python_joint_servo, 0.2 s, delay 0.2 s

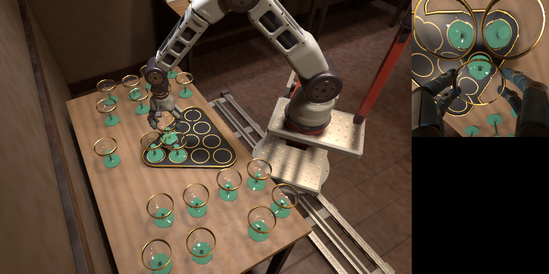R joints 67 38 104 0 39 1, 508 -513 110, 0 0 -100, 37 -93 0, 72, tips 19 -46 147, 18 42 147, -18 40 147, -18 -45 147. Torso joints 380. Base. Camera 1179 -32 927, -61 -28 -75, -39 92 -2
arm.servo_j([1.174, 0.658, 1.811, 0.000, 0.674, 0.019])
arm.gripper.move(0.072)
arm.move_thumb(0.019, -0.046, 0.147)
arm.move_index(0.018, 0.042, 0.147)
arm.move_middle(-0.018, 0.040, 0.147)
arm.move_ring(-0.018, -0.045, 0.147)
torso.move(0.380)
base.move(0.000, 0.000, 0.000)

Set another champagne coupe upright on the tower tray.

arm.servo_j([1.168, 0.672, 1.804, 0.000, 0.666, 0.026])
arm.gripper.move(0.058)
arm.move_thumb(0.019, -0.040, 0.147)
arm.move_index(0.018, 0.029, 0.146)
arm.move_middle(-0.018, 0.028, 0.146)
arm.move_ring(-0.018, -0.030, 0.146)
